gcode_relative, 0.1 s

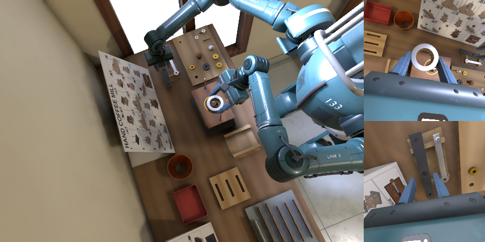R 521 -445 66, 0 0 -100, -100 9 0, 40. L 401 -126 260, 58 0 -81, 0 -100 -1, 59. Base. Camera 576 215 1241, -3 -31 -95, -93 37 -9

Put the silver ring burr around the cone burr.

T2 G91 G1 X-2.5 Y-11.8 Z-0.4 A0.0 B0.0 C0.0 S45.2
